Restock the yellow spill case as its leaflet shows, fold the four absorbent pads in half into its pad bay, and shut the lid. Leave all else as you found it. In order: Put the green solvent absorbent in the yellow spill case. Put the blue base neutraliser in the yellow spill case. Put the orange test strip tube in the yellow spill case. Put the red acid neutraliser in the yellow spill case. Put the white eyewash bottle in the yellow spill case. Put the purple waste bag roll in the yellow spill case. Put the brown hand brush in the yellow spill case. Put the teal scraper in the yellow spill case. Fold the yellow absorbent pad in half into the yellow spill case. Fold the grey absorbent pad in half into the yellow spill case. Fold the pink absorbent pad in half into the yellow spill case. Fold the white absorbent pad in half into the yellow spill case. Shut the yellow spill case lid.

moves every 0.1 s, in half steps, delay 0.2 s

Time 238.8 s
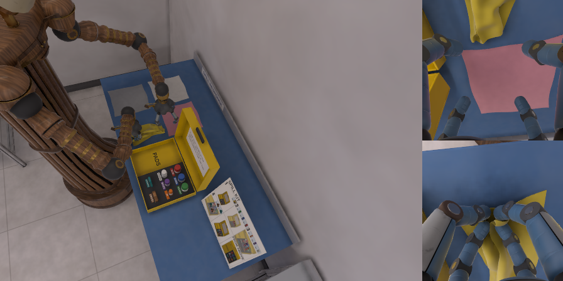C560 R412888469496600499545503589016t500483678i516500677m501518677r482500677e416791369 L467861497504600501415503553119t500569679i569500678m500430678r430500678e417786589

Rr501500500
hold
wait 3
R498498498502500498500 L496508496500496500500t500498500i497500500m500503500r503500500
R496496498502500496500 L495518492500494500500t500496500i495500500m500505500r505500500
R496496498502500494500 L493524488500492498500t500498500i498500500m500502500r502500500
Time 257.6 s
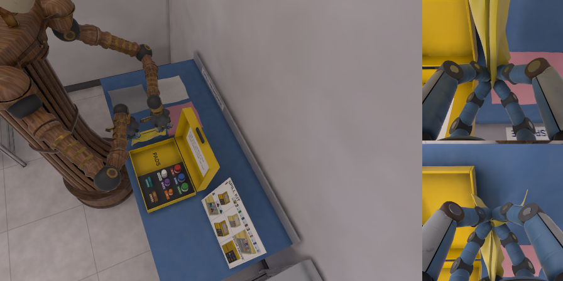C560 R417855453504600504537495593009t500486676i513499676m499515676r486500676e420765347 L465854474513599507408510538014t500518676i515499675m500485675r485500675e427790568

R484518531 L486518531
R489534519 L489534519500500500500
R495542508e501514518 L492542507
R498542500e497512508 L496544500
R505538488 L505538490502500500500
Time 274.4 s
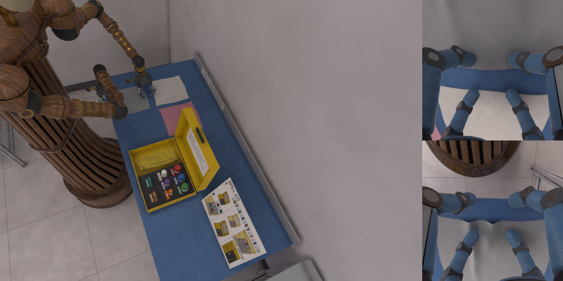C560 R359887540501599487539512591072t500454679i545500679m500545679r454500678e405798458 L423887569509599490409512539071t500546679i545500679m500455679r454500679e345767633

hold
R498500494 L501500492
R501500490 L503500488
R503502484 L503500482
R505502482 L505500480
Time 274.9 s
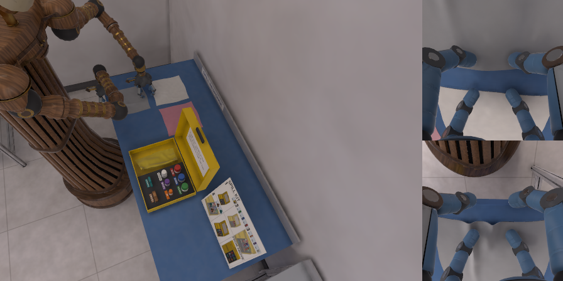C560 R359887539501599487539511591072t500454679i545500679m500546679r454500678e405798457 L423887569509599491409512539071t500546679i545500679m500455679r454500679e346767633

R505502480 L506500476
R505502478e509498493 L508500474
R506502476e511496491 L510500473
R506502476m497498500 L510500471
R508502476m496497500 L508500470
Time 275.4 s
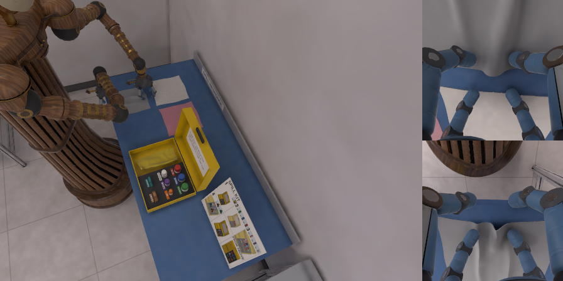C560 R360887536501599488539511591073t500454679i545500679m502547679r454500678e408798453 L424887564509599491409512539072t500546679i545500679m500455679r454500679e349769632

R508500476 L508500474
L505500482
R500502494 Lt500498500
hold
hold
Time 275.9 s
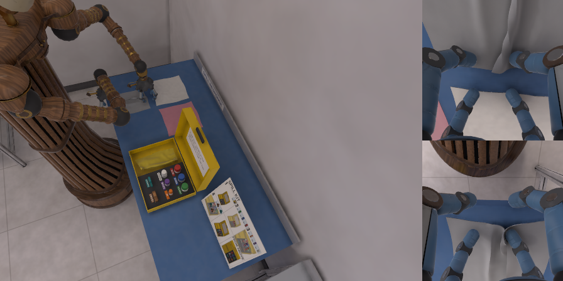C560 R362887531501599488539511591072t500454679i545500679m499546679r454500678e410799449 L427887559509599491409512539073t500547679i545500679m500455679r454500679e353773630

R503500488 L503500486t500498499
R507502480 L508500476
R507502478 L510500473
R505502478 L508498474
R503502480 L508498476
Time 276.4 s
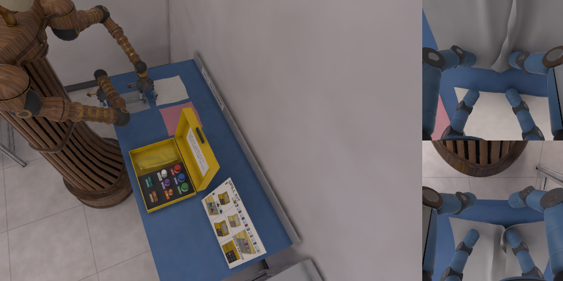C560 R363887529501599488539511591072t500454679i545500679m500546679r454500678e411799447 L428887556509599491409512539071t500546679i545500679m500455679r454500679e354774630

R503502482 L505500480
R503502484 L503500484t500499500
R503502486 L503498486
L503498490
R500502494
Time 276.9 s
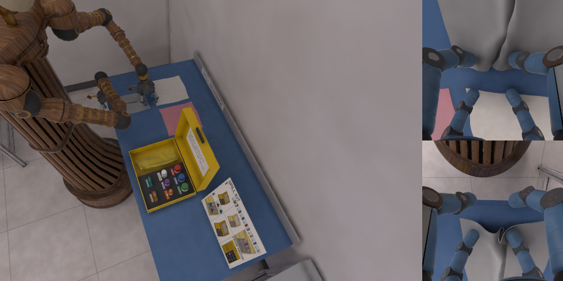C560 R364887525501599488539511591072t500454679i545500679m500546679r454500678e412799443 L430887551509599491409512539071t500545678i545500679m500455679r454500679e358777628

Rm498499501 L498500498
hold
Lt500498500i498500500m500502500r502500500
R500504496504500502500 Li495500499m500505499r505500499
R500506494510500507500 L496500498i498500500m500502500r502500500
R501506492514502507500 L494500498i497500499m500503499r503500499
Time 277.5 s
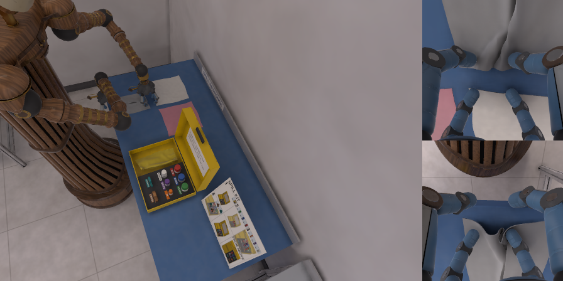C560 R365887524501599488539511591072t500454679i545500679m500546679r454500678e412799442 L430887550509599491409512539070t500545678i545500679m500455679r455500679e358778627

R501506492514502507500t500498500i503500500m499502500r497500500e508504464 L494500498t500497499i496500499m500504499r504500499
R499504492t500496500i505500500m499505500r496500500 L492500499t500496500i497500500m500503500r503500500
R497502490t500498500i502500500m499503499r498500500 L492500499502500500500t500499500i498500500m500502500r502500500
R495500490t500494500i506500500m498509500r492500501 L494500502t500499500i497500500m500503500r503500500
R495500490t500498500i502500500m498505500r495500501 L494500500t500499500i496500499m500504499r504500499
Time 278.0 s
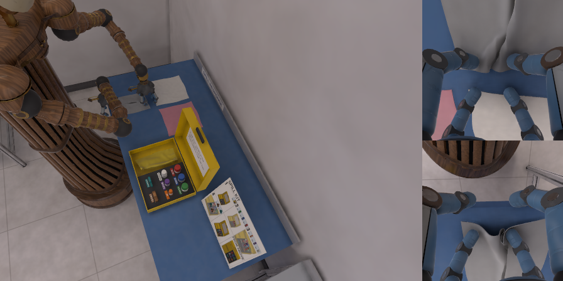C560 R365888523496600499539503592075t500452679i548500679m500547679r453500678e414801433 L429887550509599491409512539062t500541678i540500678m500460678r460500678e357778627

R495500488500500500500t500493500i507500500m499510500r489499501 L494500500502498500500i497500499
R495500488t500498500i502500500m499505500r492499501 L494500500t500499500i498500499
R497500488t500493500i507500500m500510499r487498500 L494498500t500499500i498500500
R497500490t500492500i509500500m501507500r484498500 L494498502m500501500r501500500
Rm501504500r484498500 L494500502502500500500
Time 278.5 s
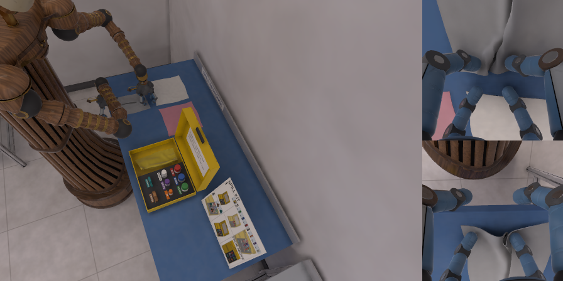C560 R364888521496600499539503592092t500446679i554500679m499557679r446501679e415801431 L428887551509599492408511538055t500538678i536500677m500464677r464500677e357778627

R496500498498500500500r488498500 Lt500499500m500502500r502500500
R498498500492500497500r492499500 L494500500i499500500
R498496502486500495500t500499500r496499500 L494500502t500499500
R496494502486500493500r504501500 L494500502502500500500i499500500r501500500
R496494502486500493500r508501500 L494500502i499500500m500501500r501500500
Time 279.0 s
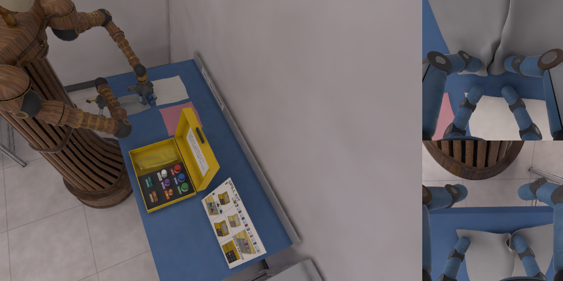C560 R363887520497600496539505592106t500438679i562500679m500563679r429499678e414801432 L427887551509599493408511539052t500537677i535500678m500466677r465500677e356778627

R498496500m500499500
Rr505500500 Lt500500501i499500500r501500500
Lm500501500
Li499500500r501500500
Rt500502500i498500500m500498500r502500500 Li498500500m500502500r501500500
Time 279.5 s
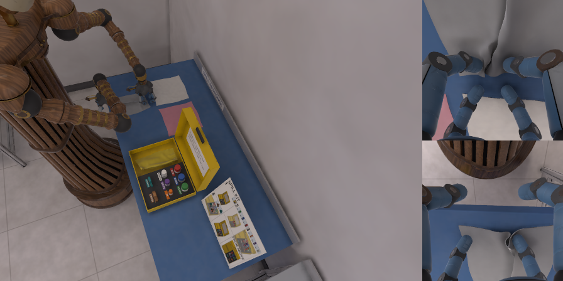C560 R363886520501599487540511591106t500437679i563500679m500563679r436500678e413800439 L426888552509599494408510539049t500535677i534500678m500467677r467500677e356778628

R498498500t500503500i496500500m500496500r503500500 L496500498502500500500t500499500r502500500
R498498502t500504499i495500499m500495499r505500499 L494500500504500502500
R500500502t500503500i497500500m500497500r504500500 Li499500500m500501500
R500500502t500503500i496500500m500496500r504500500 Li499500500m500501500r501500500
R500500504i499500501m500499501r501500501
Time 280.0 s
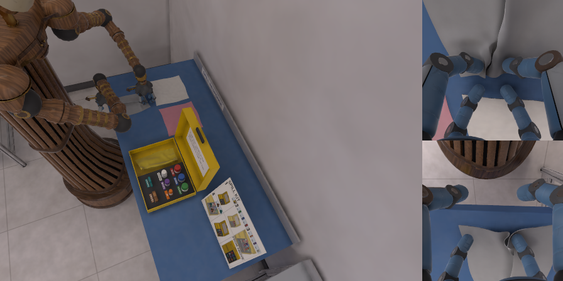C560 R363886521501599487540511591101t500440679i560500679m500560679r439500678e413800440 L426888552508600495408509539045t500533677i532500678m500468677r468500677e357778627

R500500504i498500500m500498500r501500500 Lt500500501i499500500m500501500r501500500
R500500502t500504499i495500499m500495499r505500499 Lt500499500
R500500502t500504500i496500500m500496500r505500500 Li499500500m500501500r501500500
R502500502t500504500 Lt500499500i498500500m500501500r501500500
R502500504t500501500i498500500m500498500
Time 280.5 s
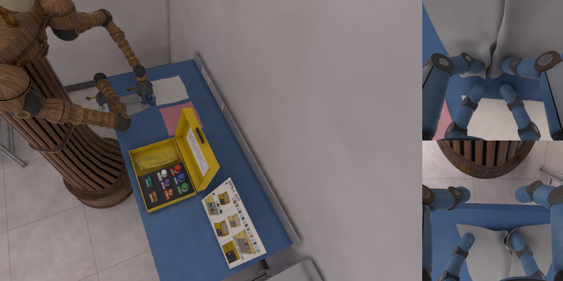C560 R364887522501599487540511591093t500443679i556500679m500556678r443500678e413800441 L426888552507600496408508539043t500533678i531500678m500470677r470500677e357778627

Rt500503499i495500499m500495499r504500499 Lm500501500r501500500
R498500502t500504500i496500500m500496500r504500500 Lt500499500m500501500r501500500
R500500502t500500501i501500500m500501500r500500501
R500498502t500502500i497500500m500497500r503500500 Li499500500m500501500r501500500
R500498502t500501500i499500500m500499500r501500500 Lt500499500r501500500
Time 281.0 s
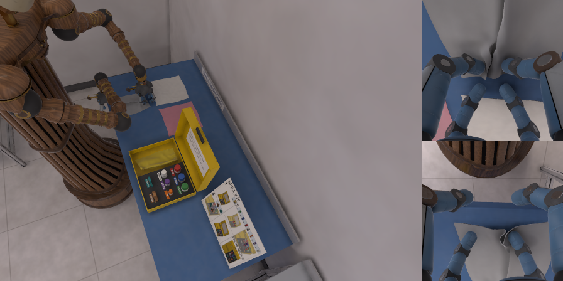C560 R364887523501599487540511591082t500449678i550500678m500550678r449500678e412800441 L426888552507600496408508539042t500532678i529500678m500471677r471500677e357778627

R500500502t500505500i496500500m500497501r505500500 Lm500501500
R500500504i496500501m500497501 Lr501500500
R500500504t500504500m500496500r504500500 Lt500498500i499500500m500501500
R502500502t500504500i495500500m500496500r505500500 Lr501500500
R502500502t500503499i496500498m500497499r504500499 Lm500501500
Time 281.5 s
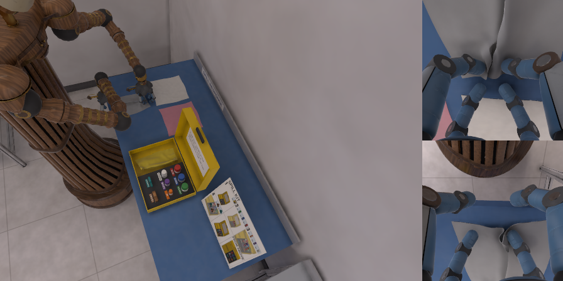C560 R365887524501599487539511591075t500453679i548500679m500547679r452500679e412799442 L426888552507600496408508539040t500531678i528500678m500472677r472500677e357778627

R500500502t500503499i495500498m500496499r505500499 Li498500500m500502500r501500500
R500500502t500504500i496500500m500497500r503500500 Lt500499500r501500500
R500500502t500503501m500497501r503500501
R500500502t500503501i498500501m500497501r503500501 Lt500498500r502500500
R500500502t500504500i496500500m500497500r504500500 Lm500501500
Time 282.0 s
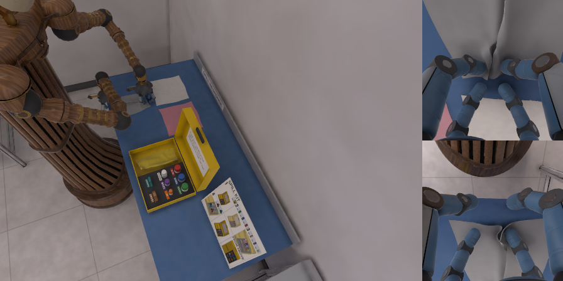C560 R365887525501599487540511591064t500458678i541500678m500542678r458500678e412799443 L426888552507600496408508539037t500530678i527500678m500474677r473500677e357778627

R500500502t500505500i496500500m500496500r505500500 Li499500500
R500500502i496500500m500496500r504500500 Lt500498500i498500500m500502500r501500500
R500500504t500504500i496500500r505500500 Lt500498499i498500499
R500500504i496500500m500496500 Li498500499r501500499
R500500502i498500499m500498499r503500499e501494510 Lt500498499r502500499
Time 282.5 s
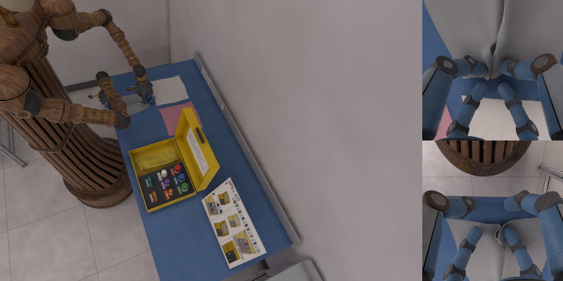C560 R366887526501599487539511591053t500464679i537500679m500537678r463500679e412799444 L426888552507600496408508539034t500528678i526500678m500475677r475500677e357778627

R500500502t500503499i496500498m500496499r504500498 Lt500499500i499500500m500501500
R500500502t500504500i496500500m500497500r504500500 Lr501500500
R500498502i498500501m500498501
R500498502t500503500i498500501m500498501r502500501
R500498502t500503501i496500501m500497501r503500501 Li499500500
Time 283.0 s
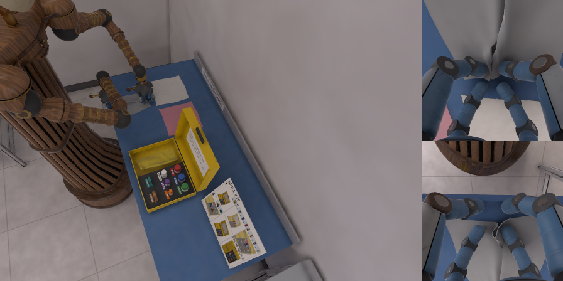C560 R366888527501599487540511591044t500469678i531500677m500532678r469500678e412798445 L426888552507600496408508539030t500526677i524500677m500476677r477500676e357778627

R500500502t500504500m500496500r504500500
Ri495500500m500496500r504500500
R498500500502500502500t500504500i495500500m500495500r505500500 Lt500499500
R500500502
R500500502502500500500t500504500i495500500m500495500r505500500 Lm500501500
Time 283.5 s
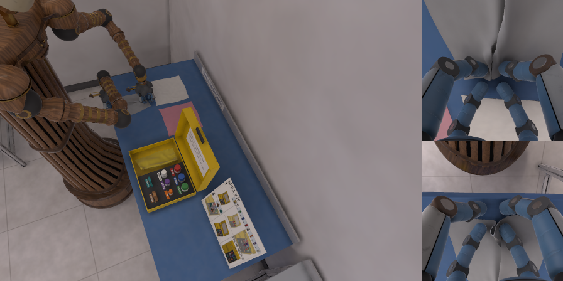C560 R367887528501599487540511591034t500474679i527500679m500528679r473500679e412798446 L426888552507600496408508539030t500526678i523500677m500477677r477500677e357778627

R500500500504500500500t500501499i498500499m500499499r502500499
R500502500t500503498i494500497m500495498r506500497 Li499500500r501500501
R502500502t500502500i497500500m500498500r503500500
R500500502504500500500t500503501i497500501m500497501r503500501 Lt500499500r501500500
R500500502504500502500i498500501m500497501r502500501 Lm500501500
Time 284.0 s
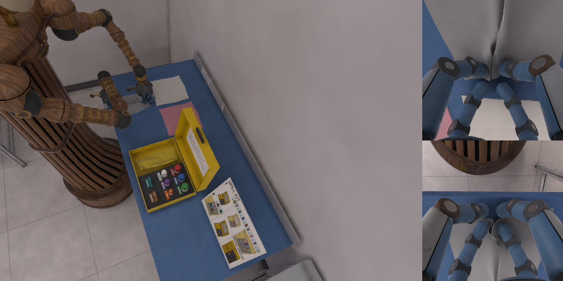C560 R367888529500599490539510591025t500478678i521500678m500523678r479500678e412799444 L426888552507600496408508539028t500526678i523500677m500477677r477500677e357778627

R500500502t500503500m500496500 Li499500500
R500500500502500500500t500502499i496500498m500498499r504500498 Lt500499500r501500500
Rt500503499i495500498m500497498r505500498
Rt500501500i499500500m500499500r501500500
Rt500502499i498500499m500497499r502500499 Lt500499500i499500500m500501500r501500500
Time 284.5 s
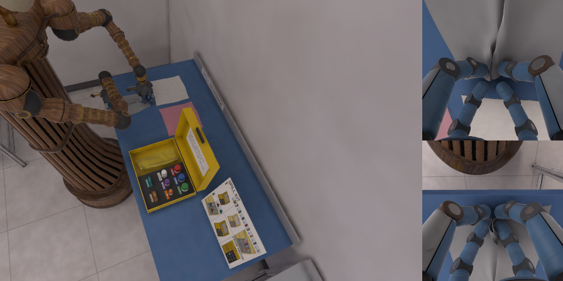C560 R368888530498600492539508592016t500482679i517500678m500518678r483500678e412799443 L426888552507600496408508539027t500525678i522500677m500478677r478500677e357778627

Rt500500501i501500501m500501501r499500501
Rt500504501i497500501m500497501r503500501 Lt500498500
Rt500503501 Li498500500m500501500r501500500
Rt500505500i496500501m500496501r504500501 Li498500499
Rt500506500i495500500m500495500r505501500 Lt500498499m500502499
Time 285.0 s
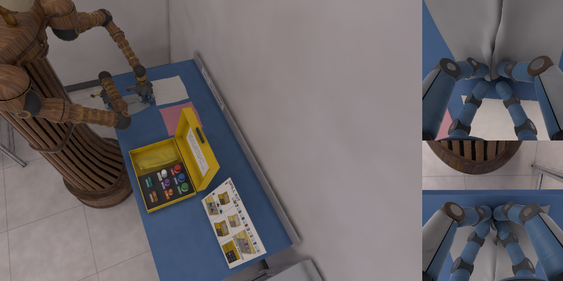C560 R368888530498600492539508592013t500485679i515500678m500517678r485500678e412799443 L426888552507600496408508539025t500524678i522500678m500479677r479500677e357778627

Ri494500499m500494499r507501499 Li498500499r502500499
R498502498t500507499i493500499m500498499r508501499 Lr501500500
Rt500509499i491500500r510501500
Rt500510499i491500500r504501498
Ri490500498m499494498r508501497
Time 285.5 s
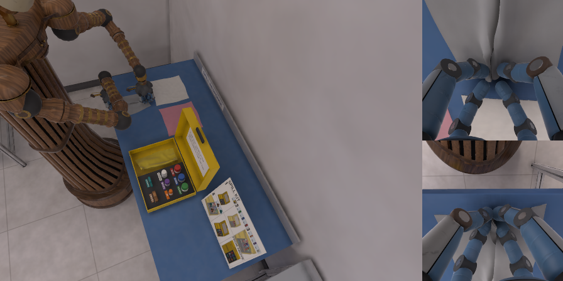C560 R368887530499600492539508592006t500489681i512500681m500515680r487499681e412799443 L426888552507600496408508539022t500523678i520500677m500481676r480500677e357778627

Rt500510493i488499494m500489495r513500494
Rt500511494i489499495r515500495
hold
Rm500489495
hold
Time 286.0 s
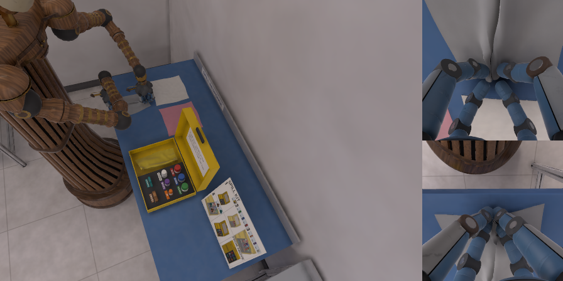C560 R368887531498600492539508592007t500489683i510500683m500516681r489500684e412799443 L426888552507600496408508539022t500522678i520500677m500481676r480500677e357778627

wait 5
Rt500514493i484500492m500486493r517501492 Lt500497499i496500498m500504499r504500498
R496504498t500515492m500485492r518501491 Li495500498r505500498
R496502498i483500491 Lt500497499
Lt500497499i496500499m500503499r503500499
R498500498 L498494498
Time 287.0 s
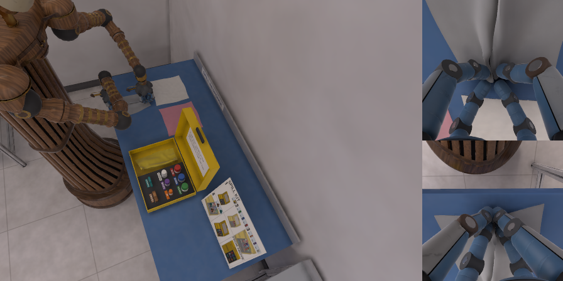C560 R368887531498600492539508592006t500489683i509500684m500515681r490500684e412799443 L426888552507600496408508539017t500521677i517500676m500484676r484500676e357778627

R498494496502500500500i483500492 L498488498502500500500i497501499
R498488496 L498482498r501500500
R498480496504498500500 L498480496504498500500t500498500m500501500
R498476496504498500500e512488495 L498478496504498502500i497500499
R498476494504498500500 L496476498504498502500m500501500r501500500
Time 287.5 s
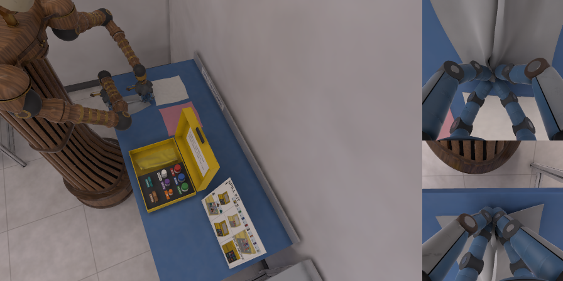C560 R368885530498600493539507592006t500490683i509501683m500515681r489500684e413799442 L426885552507600497408508539013t500519677i515500676m500486675r486500675e358777628

R500474496504498500500 L498474498504498500500t500498499m500502500r502500500
R500474496504498500500 L500474498504498500500i496500499
R500476496 L500478498504500502500t500497499m500502499r502500499
R500478496502500500500 L498482496504500502500m500502499
R498482498504500500500 L500484496i496500498r502500499
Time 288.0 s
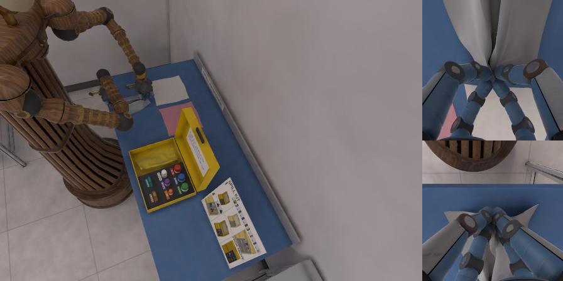C560 R368879530498600497537503593006t500490683i509501683m500515681r489500684e416796439 L426879552506600500407505537011t500518677i515500676m500487676r487500676e360775628

R498486498 L498488498m500503499
L498494498
Lr503500499
L498498498t500497499
hold
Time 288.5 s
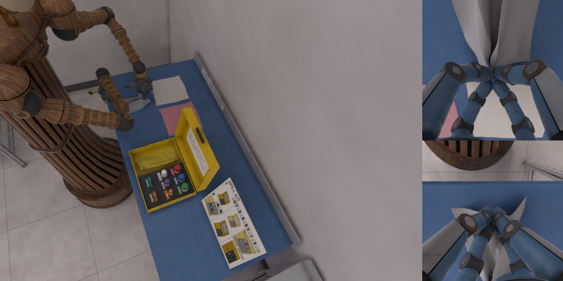C560 R369875529498600499537501593006t500490683i509501683m500515681r489500684e417796438 L426876552505600502407504537010t500517677i515500676m499488676r487500675e361774629

Li495500498
hold
Lm501503499
Lr503500499
hold
